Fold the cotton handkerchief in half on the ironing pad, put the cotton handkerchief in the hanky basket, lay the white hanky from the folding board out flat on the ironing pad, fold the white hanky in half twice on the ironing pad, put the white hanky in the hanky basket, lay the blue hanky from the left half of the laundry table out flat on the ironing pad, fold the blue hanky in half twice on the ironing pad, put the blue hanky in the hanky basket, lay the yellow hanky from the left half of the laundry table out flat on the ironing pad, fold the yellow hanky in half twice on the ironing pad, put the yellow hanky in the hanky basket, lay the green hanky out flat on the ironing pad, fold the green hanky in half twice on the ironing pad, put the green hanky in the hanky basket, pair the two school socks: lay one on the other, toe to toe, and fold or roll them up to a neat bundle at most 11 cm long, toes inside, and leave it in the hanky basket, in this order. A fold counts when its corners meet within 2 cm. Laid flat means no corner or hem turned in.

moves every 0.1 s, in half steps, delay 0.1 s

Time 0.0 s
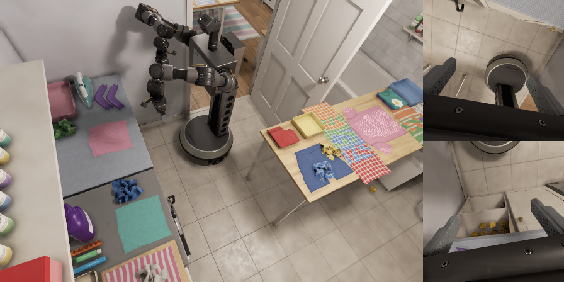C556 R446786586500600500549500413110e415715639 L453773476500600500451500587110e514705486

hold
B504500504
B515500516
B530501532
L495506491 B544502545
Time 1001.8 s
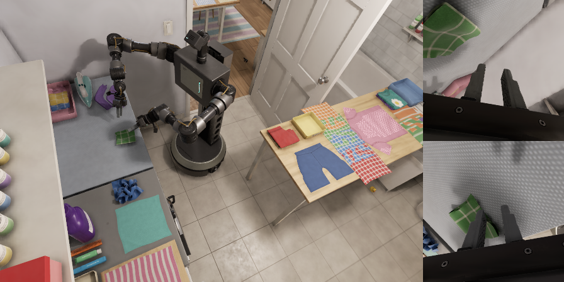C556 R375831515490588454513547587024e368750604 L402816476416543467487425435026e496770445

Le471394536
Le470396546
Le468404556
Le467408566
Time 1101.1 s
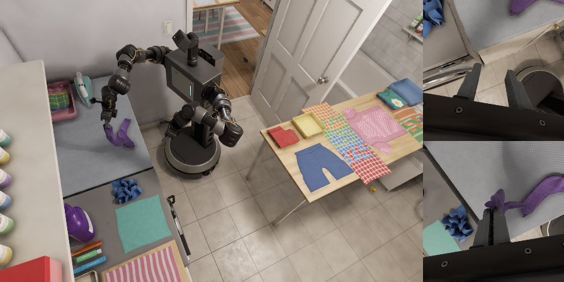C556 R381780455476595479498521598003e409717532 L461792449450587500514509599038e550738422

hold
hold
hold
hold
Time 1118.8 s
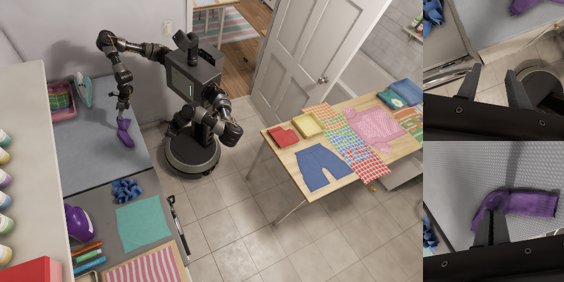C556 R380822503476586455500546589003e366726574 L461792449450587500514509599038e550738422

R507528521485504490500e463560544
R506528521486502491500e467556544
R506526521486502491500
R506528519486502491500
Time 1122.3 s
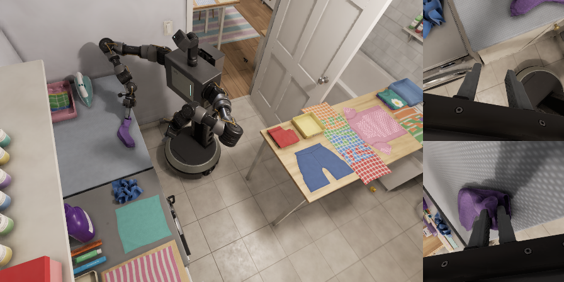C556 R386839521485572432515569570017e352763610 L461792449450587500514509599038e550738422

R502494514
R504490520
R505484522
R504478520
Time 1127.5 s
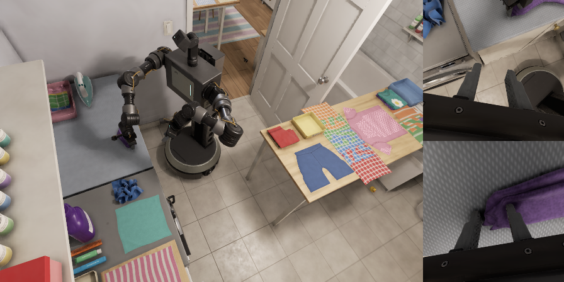C556 R401846467495600506441492580035e404753520 L461792449450587500514509599038e550738422

R497502505502500501495
R497502505
R498502504500500500495
R496502505502500501500
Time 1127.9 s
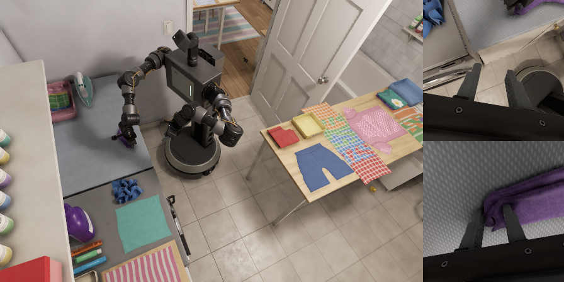C556 R401846468494600507441491580025e404753520 L461792449450587500514509599038e550738422

R496502505502500501495
R496502505
R497502505502500501495
R496502505
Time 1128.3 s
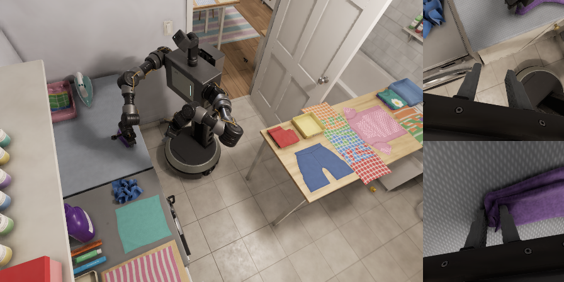C556 R400846468494599508441489580015e404752520 L461792449450587500514509599038e550738422

R496502505502500501495
R496502505
R497504505502500501497
R496504505
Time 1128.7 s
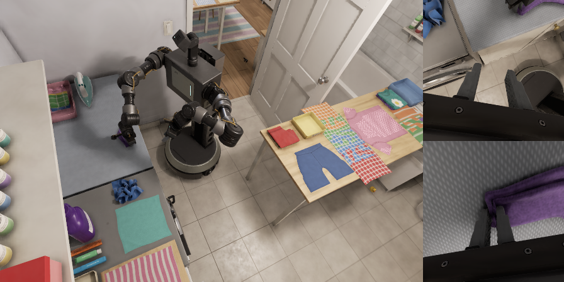C556 R399846469493599509441488580007e404752520 L461792449450587500514509599038e550738422

R498504504500500500497
R498504504500500500500
hold
hold
hold
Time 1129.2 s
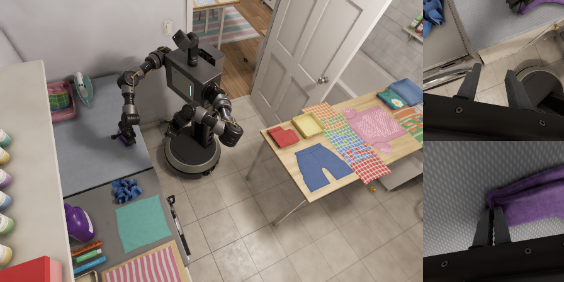C556 R399846470493599509441488580005e403752521 L461792449450587500514509599038e550738422

R497504501500500500504
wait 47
R497498501497500496500
R497492501492500494500
R496484503486500489500
R496478505482500487500
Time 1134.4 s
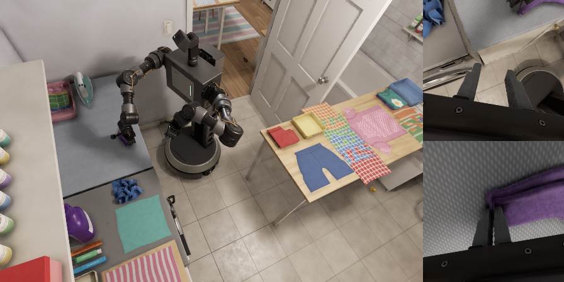C556 R399845470495600506441492580005e398750524 L461792449450587500514509599038e550738422

R495476506479500483500
R495478506477500482500
R494478508477500482500
R494480508479500483500
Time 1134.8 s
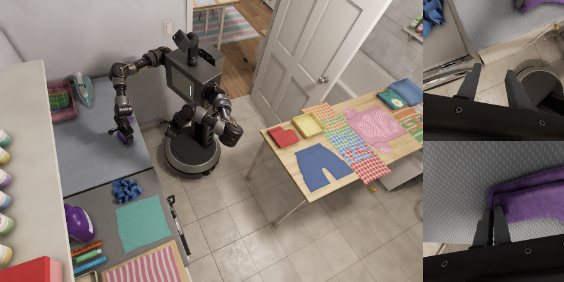C556 R398841471506599491441511580005e383748536 L461792449450587500514509599038e550738422

R493484510479500483500
R492488512477500482500
R491490514477500482500
R491490514477500482500
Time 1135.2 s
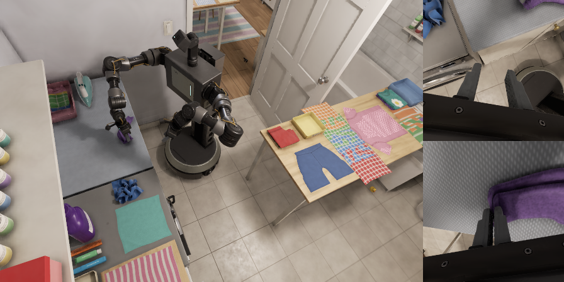C556 R397838472516596478443527577005e374749545 L461792449450587500514509599038e550738422

R489492513477500482500
R489494513477500482500
R489500514479500483500
R489502514477500482500
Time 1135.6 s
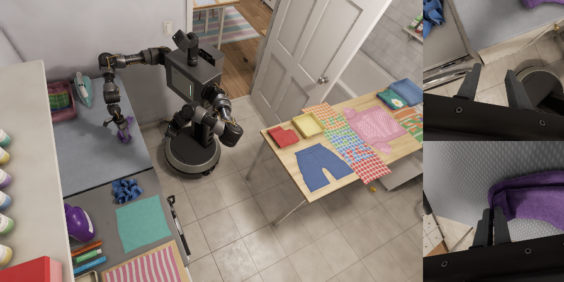C556 R395836475527589463447546571005e364754559 L461792449450587500514509599038e550738422

R490504515477500482500
R490506515477500482500e472536562
R489508514478500485500e480534555
R489512514480500486500e480538550
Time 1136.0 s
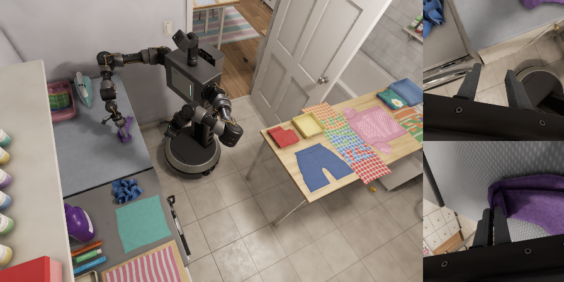C556 R392837478537578450453562563005e358762572 L461792449450587500514509599038e550738422

R492512512482500487500e485542544
R493512510486500489500e490542535
R495508506489500490500e494532526
R496506505492500494500e497516516
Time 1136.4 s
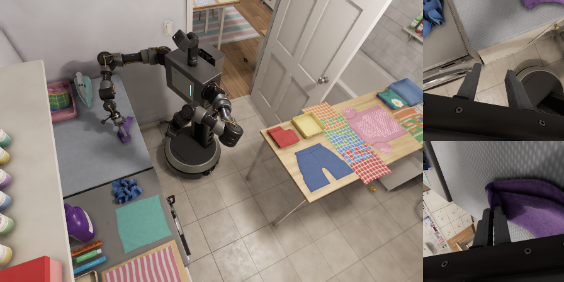C556 R391839481543568441459573554005e355769581 L461792449450587500514509599038e550738422

R498504504
R499502502498500499500
hold
hold
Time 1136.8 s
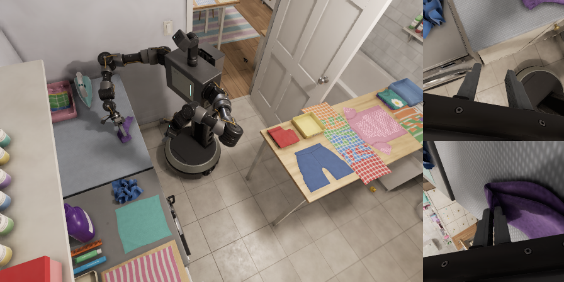C556 R390840481545564438462577552005e354772584 L461792449450587500514509599038e550738422

hold
R504494497500500500515
R505490494500500500512
R503492499
R497496507
